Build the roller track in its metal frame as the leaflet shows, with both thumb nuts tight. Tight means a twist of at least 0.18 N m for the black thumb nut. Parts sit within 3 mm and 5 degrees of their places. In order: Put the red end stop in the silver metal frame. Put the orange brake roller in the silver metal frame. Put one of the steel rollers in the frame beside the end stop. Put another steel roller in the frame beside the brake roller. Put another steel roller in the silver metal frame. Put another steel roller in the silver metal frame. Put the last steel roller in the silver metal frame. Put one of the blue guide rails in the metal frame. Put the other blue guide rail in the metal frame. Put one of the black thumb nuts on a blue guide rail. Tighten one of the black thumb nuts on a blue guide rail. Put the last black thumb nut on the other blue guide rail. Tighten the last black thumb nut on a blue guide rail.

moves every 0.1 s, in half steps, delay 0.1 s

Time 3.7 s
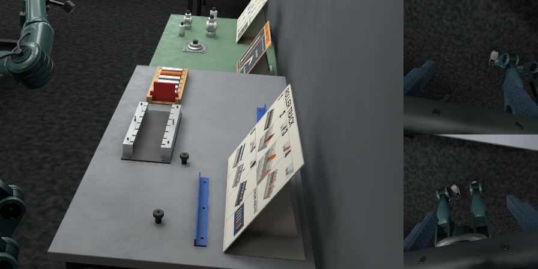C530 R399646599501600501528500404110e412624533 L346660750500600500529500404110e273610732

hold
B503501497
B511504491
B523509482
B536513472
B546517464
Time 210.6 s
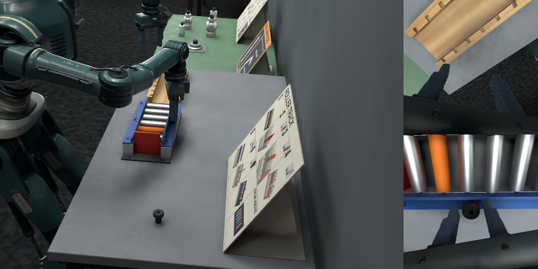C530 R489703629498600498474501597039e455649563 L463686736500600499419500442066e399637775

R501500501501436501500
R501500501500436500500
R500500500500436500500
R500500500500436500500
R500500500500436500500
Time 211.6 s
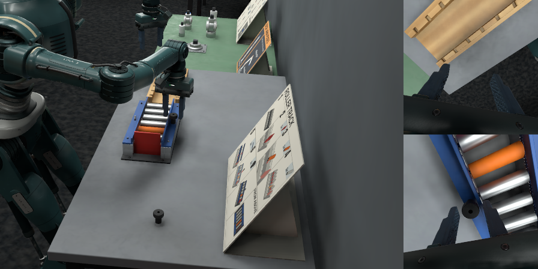C530 R489703629499600497401500516039e455646563 L463686736500600499419500442066e399637775

R500500500
hold
hold
R499500501
hold
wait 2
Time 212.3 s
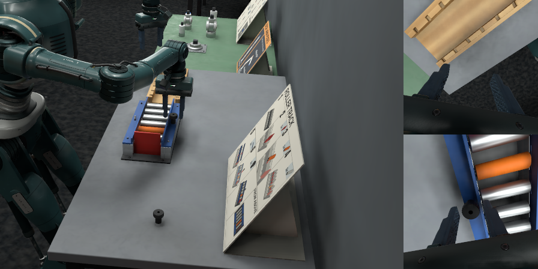C530 R489703629500600497400500509039e455646563 L463686736500600499419500442066e399637775

R500500500500500500496
hold
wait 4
R500500500500500500496
hold
R500500500500500500496
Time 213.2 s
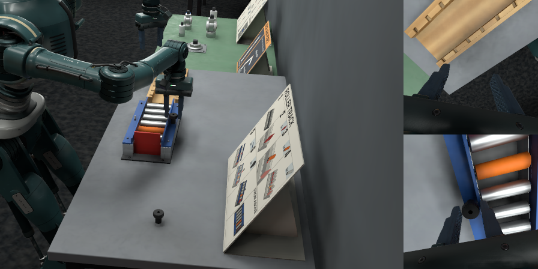C530 R489703629500600497400500509031e455646563 L463686736500600499419500442066e399637775

hold
R500500500500500500496
hold
R500500500500500500496
hold
R500500500500500500496
hold
hold
R500500500500500500505
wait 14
R500500500500518500500
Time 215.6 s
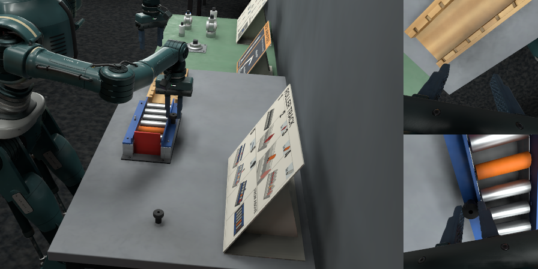C530 R489703629500600497400500509024e455646563 L463686736500600499419500442066e399637775

R500500500500550500500
R500500500500574500500
R500500500500582500500
R500500500500584500500
R500500500500584500500
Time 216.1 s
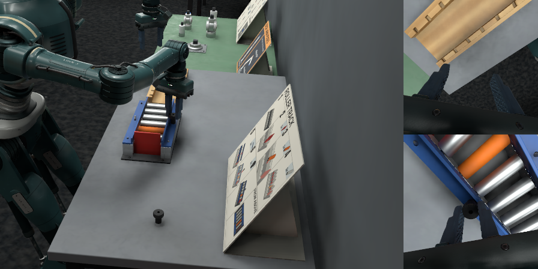C530 R489703629498600498422500563024e455648563 L463686736500600499419500442066e399637775

R500500500500574500500
R500500500500480500505
R500500500500452500505
hold
R500500500500500500505
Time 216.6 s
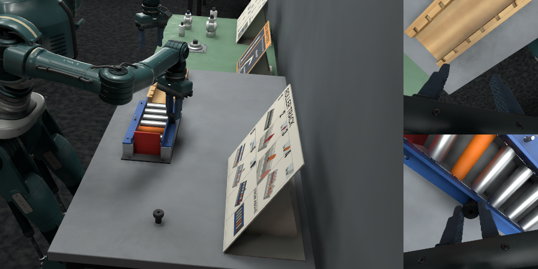C530 R489703629498600498426500568024e455648563 L463686736500600499419500442066e399637775

hold
R500500500500500500515
hold
hold
hold
hold
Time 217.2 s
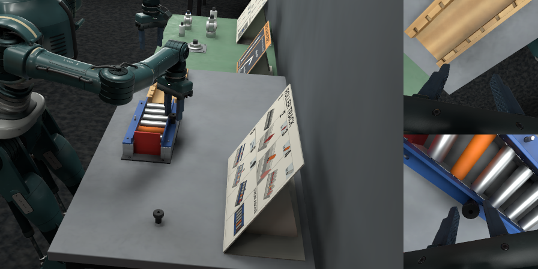C530 R489703629498600498426500568039e455648563 L463686736500600499419500442066e399637775

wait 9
R500500500500492500500
R500500500500470500500
R500500500500448500500
R500500500500438500500
R500500500500434500500
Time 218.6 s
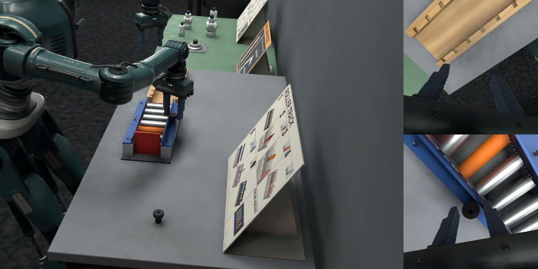C530 R489703629499600497409500542039e455647563 L463686736500600499419500442066e399637775

R500500500501436501500
R500500500501434501500
R500500500500436500500
R500500500500436500500
R500500500500444500500
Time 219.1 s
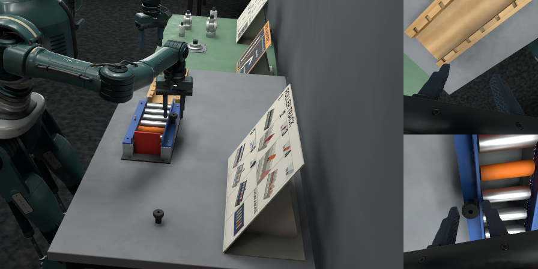C530 R489703629500600497401500485039e455646563 L463686736500600499419500442066e399637775

R501500499500466500500
R501500499500488500500
R500500500
hold
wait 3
R500500500500500500496
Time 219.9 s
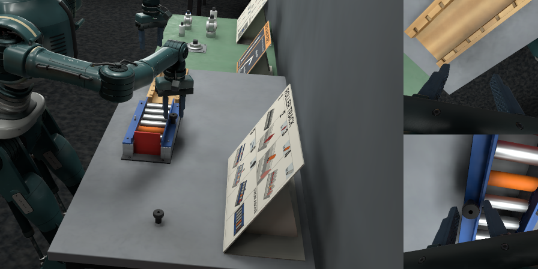C530 R489703629501600498405500470039e455646563 L463686736500600499419500442066e399637775

hold
R500500500500500500496
hold
R500500500500500500496
hold
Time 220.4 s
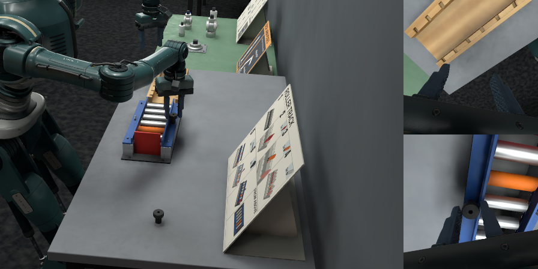C530 R489703629501600498405500470027e455646563 L463686736500600499419500442066e399637775

R500500500500500500496
hold
R500500500500500500496
hold
R500500500500500500496
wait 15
R500500500500502500500
R500500500500512500500
R500500500500520500500
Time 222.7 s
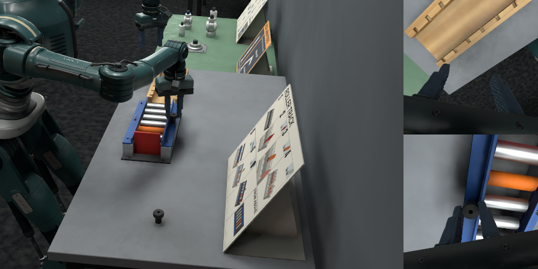C530 R489703629500600498404500473025e455646563 L463686736500600499419500442066e399637775

R500500500500522500500
R500500500500522500500
R500500500500524500505
R500500500500524500500
R500500500500522500500
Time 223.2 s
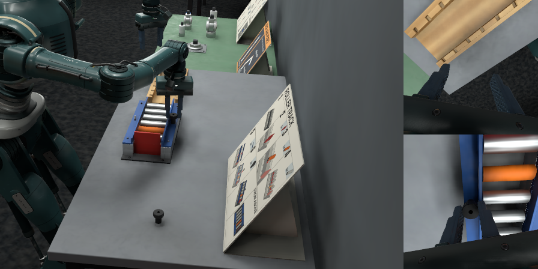C530 R489703629500600498400500493024e455646563 L463686736500600499419500442066e399637775

R500500500500522500500
R500500500500522500500
R500500500500518500500
R500500500500512500500
R500500500500508500500
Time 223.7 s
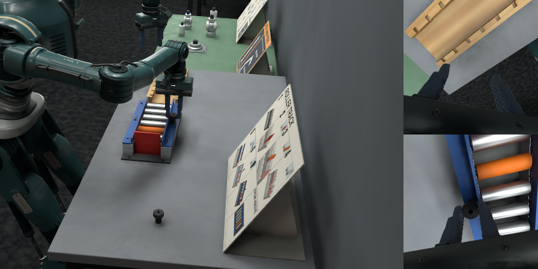C530 R489703629500600498400500508025e455646563 L463686736500600499419500442066e399637775

R500500500500508500500
R500500500500510500500
R500500500500510500500
R500500500500508500500
R500500500500508500500
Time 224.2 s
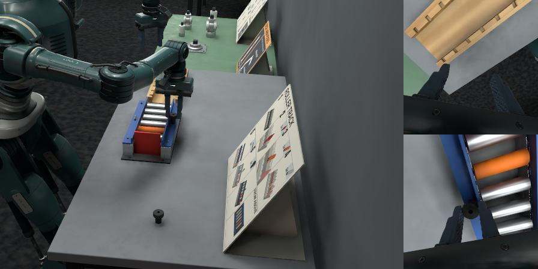C530 R489703629500600498401500515025e455646563 L463686736500600499419500442066e399637775

R500500500500498500500
R500500500500496500500
hold
hold
hold
R500500500500500500515
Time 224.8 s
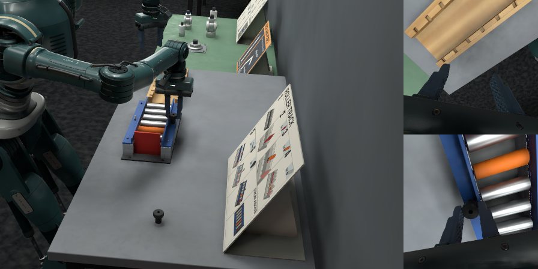C530 R489703629500600498401500514025e455646563 L463686736500600499419500442066e399637775

R500500500500500500514
hold
hold
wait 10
R500500500500496500500
R500500500500480500500
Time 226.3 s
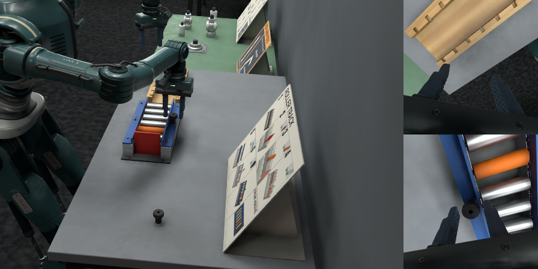C530 R489703629500600498401500513039e455646563 L463686736500600499419500442066e399637775

R500500500500466500500
R500500500500458500500
R500500500500458500500
R500500500500458500500
R500500500500464500500
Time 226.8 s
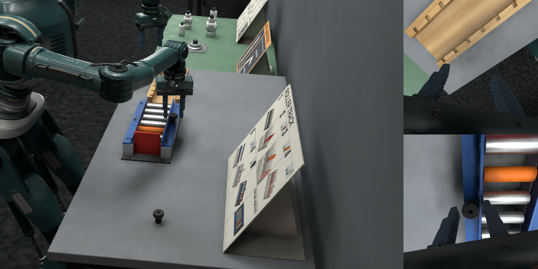C530 R489703629500600498402500479039e455646563 L463686736500600499419500442066e399637775

R501500499500478500500
hold
hold
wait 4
R499500501500500500461
hold
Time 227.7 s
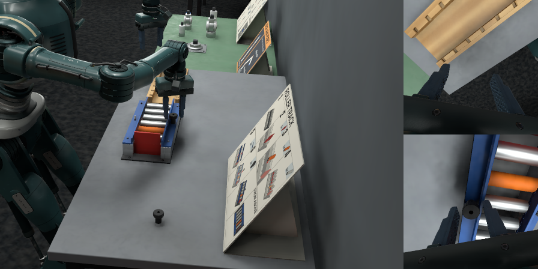C530 R489703629501600498405500469039e455646563 L463686736500600499419500442066e399637775

hold
hold
hold
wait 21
R500500500500502500500
R500500500500512500500
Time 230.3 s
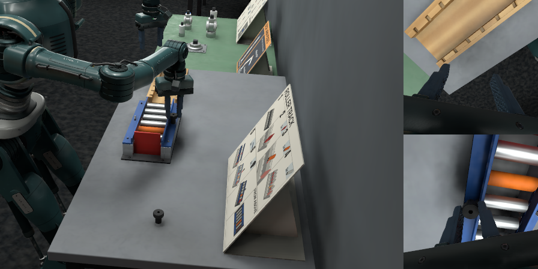C530 R489703629501600498405500469025e455646563 L463686736500600499419500442066e399637775

R500500500500520500500
R501500499500522500500
R501500499500516500500
R500500500500510500500
R500500500500508500500
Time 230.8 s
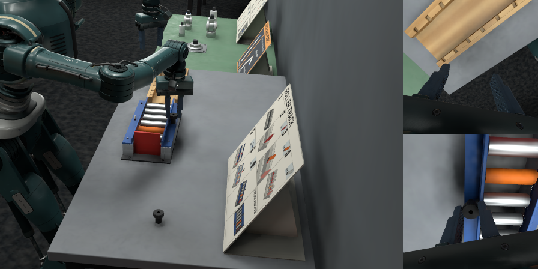C530 R489703629500600498401500483024e455646563 L463686736501600499419500442066e399637775

R500500500500508500500
R500500500500508500500
R500500500500508500500
R500500500500506500500
R500500500500506500500
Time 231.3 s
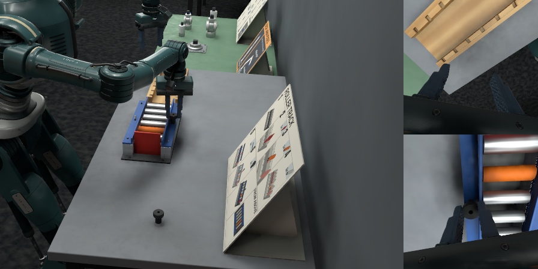C530 R489703629500600498400500490024e455646563 L463686736500600499419500442066e399637775

R500500500500510500500
R500500500500516500500
R500500500500522500500
R500500500500500500500
hold
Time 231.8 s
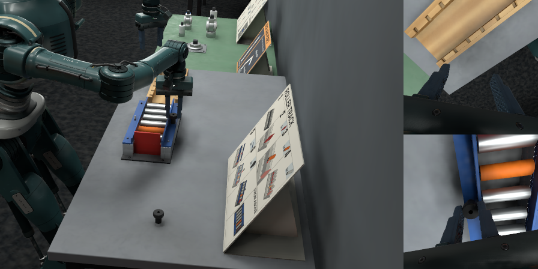C530 R489703629500600498400500500023e455646563 L463686736500600499419500442066e399637775

hold
hold
hold
R500500500500498500515
hold
hold
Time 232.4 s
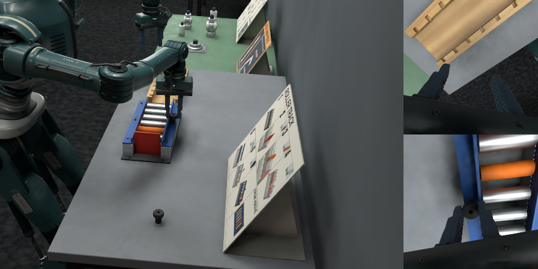C530 R489703629500600498400500496034e455646563 L463686736500600499419500442066e399637775

hold
hold
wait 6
R500482500
R500464497
R500448489
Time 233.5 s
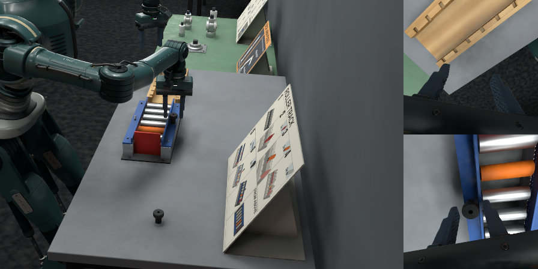C530 R489699629500600498400500496038e455644562 L463686736500600499419500442066e399636775

R497444475
R497458446
R498478421500502500500
R498496407500504500500
R496502405500504500500
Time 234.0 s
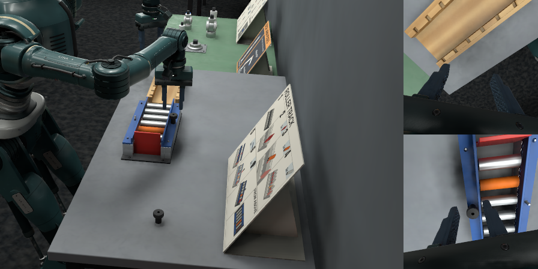C530 R488690616501600498400500497038e450640549 L463686736500600499419500442066e399637775

R495504404
R495504404501504501500
R495502404
R496502405499504501504
R498502404
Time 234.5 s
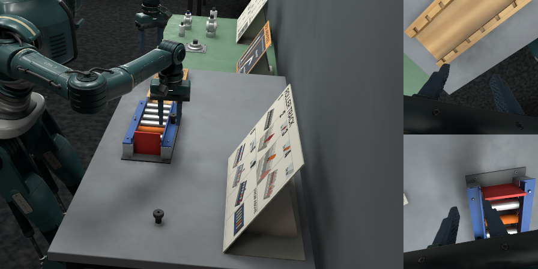C530 R487691588500600498400500500041e438641532 L463686736501600499419500442066e399637775

R498502404500504500500
R496500402500504500497
R496502402
R498502404500502500500
R498502404500504500500
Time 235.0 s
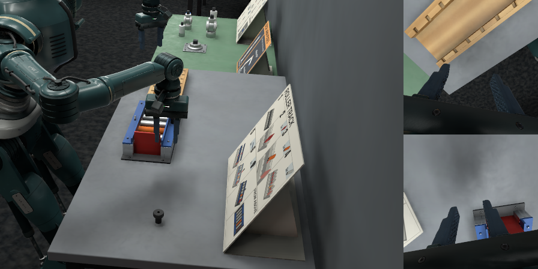C530 R486692566500600498400500502039e425641520 L463686736501600499419500442066e399637775

R498502404
R496504405500504500500
R496504405
R495502404500504500504
R496502402
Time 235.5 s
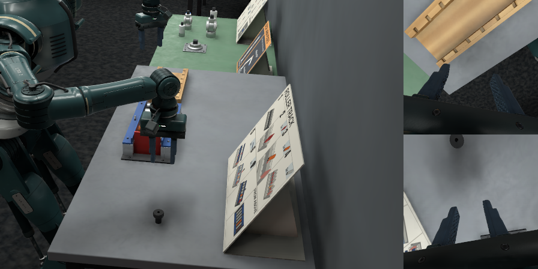C530 R485692541500600499400500505040e414641514 L463686736501600499419500442066e399637775

R496506405500504500497e473492487
R498520418
R500534438
R499550465
R501556484
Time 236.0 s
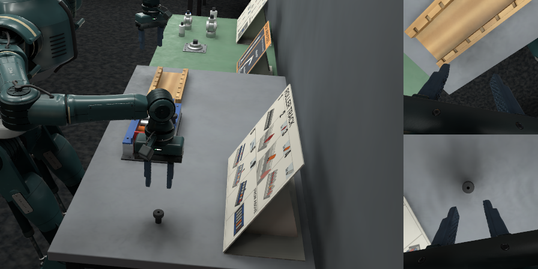C530 R484697520500600500400500507040e410641512 L463686736501600499419500442066e399636775

R501548496
R500534500
R499516501
R500506503
hold
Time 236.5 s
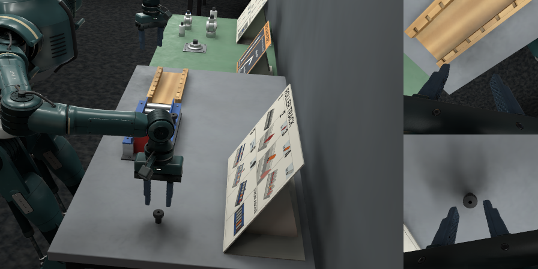C530 R484707520500600499400500507040e410644512 L463686736500600499419500442066e399636775

hold
R500500500
hold
R500506500500502500500
R500514500
R501522499
R503526500499502499500
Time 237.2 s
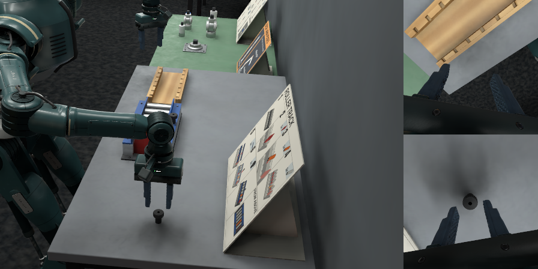C530 R484709519500600499400500508040e411645512 L463686736500600499419500442066e399636775

R501528501
R499526501
R500518500
R501512499
R501506499
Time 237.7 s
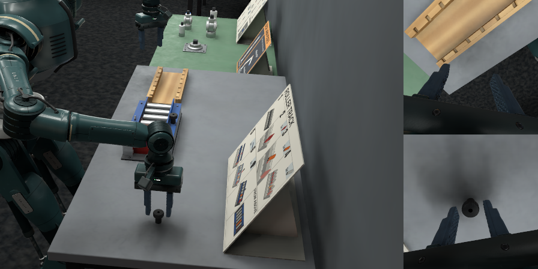C530 R485715520500600499400501509040e411646513 L463686736500600499419500442066e399636775

hold
hold
R500500500500500500474
hold
hold
hold
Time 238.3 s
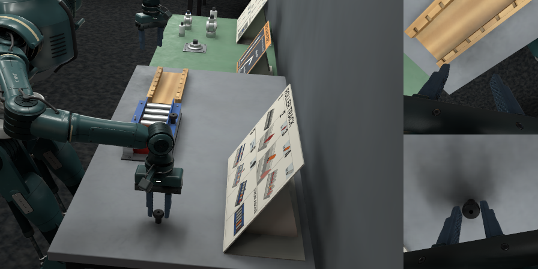C530 R485715520500600499400501509026e411646513 L463686736500600499419500442066e399636775

hold
hold
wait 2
R499482499
R499460499
R500432500
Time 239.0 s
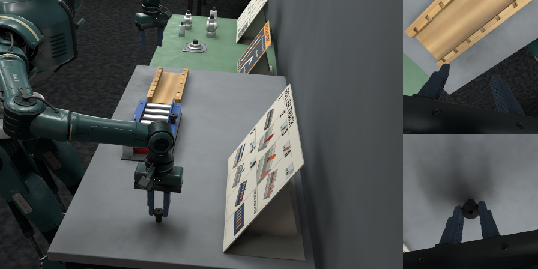C530 R485711519501600499400501509025e411645513 L463686736500600499419500442066e399636775

R500416503
R499414510
R494424523
R488446545
R484466564
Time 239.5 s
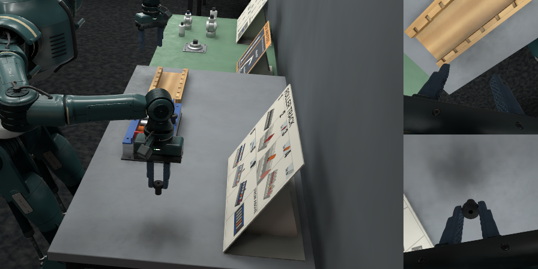C530 R483692524501600499400501509025e410640512 L463686736500600499419500442066e399636775

R481486581
R480496590e508494503
R478500595
R477500596
R475500595
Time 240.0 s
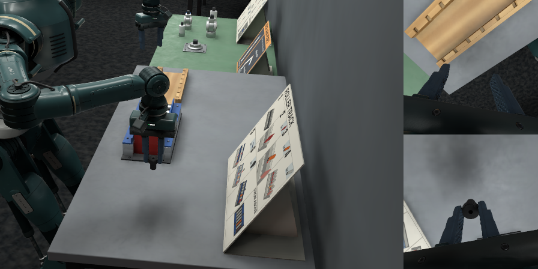C530 R478690547501600498400501509025e412640513 L463686736500600499419500442066e399636775

R477500596
R477500596
R478500597
R478502595e547496527
R478502595 Le500502500
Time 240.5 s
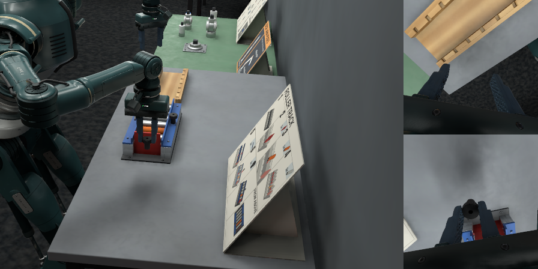C530 R472690572500600498400501509025e421640518 L463686736501600499419500442066e399637775

R478500595
R478498595
R477502593
R477500593
R477500596
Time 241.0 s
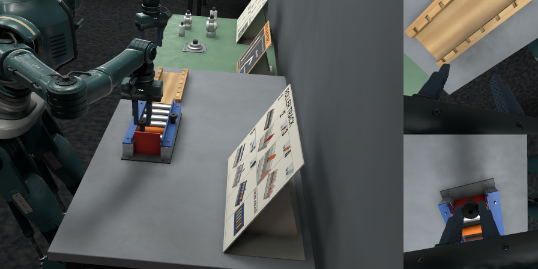C530 R467690597500600498400501509025e436640529 L463686736500600499419500442066e399637775

R477500596
R478502595
R478502592
R477504596
R478510595
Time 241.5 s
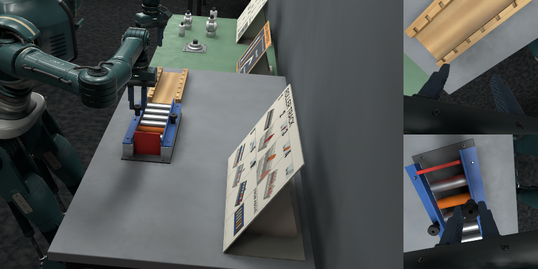C530 R461691622500600498400501509025e449641548 L463686736500600500419500442066e399637775

R485520568
R491528537
R497530511
R500526503
R500516500
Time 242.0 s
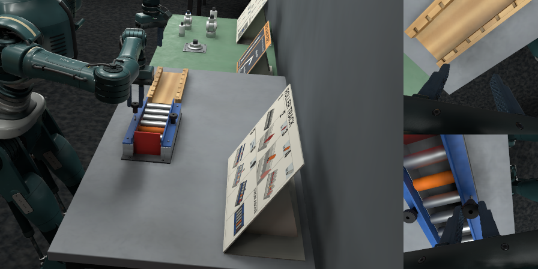C530 R459697631500600499400501509025e453644556 L463686736501600499419500442066e399637775

hold
hold
hold
R500502500
hold
R500504500
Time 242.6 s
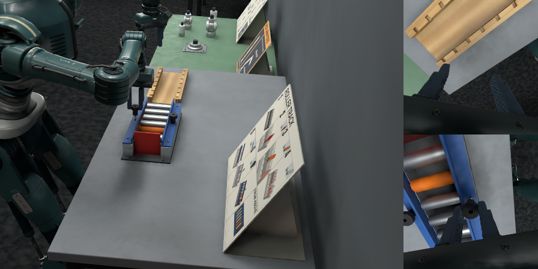C530 R459698631500600499400501509025e453645556 L463686736500600499419500442066e399637775

R500504500
R499506501
hold
R500504500
R500504500
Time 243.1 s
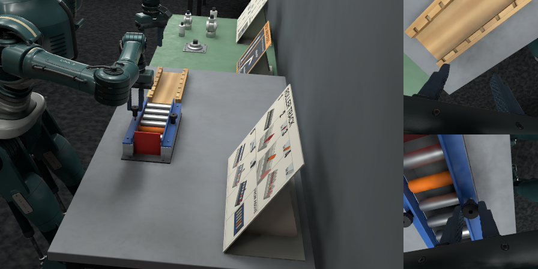C530 R459699632500600499400501509025e453645557 L463686736500600499419500442066e399637775

R500506500
R500504500
R500504500
R500504500
R500504500
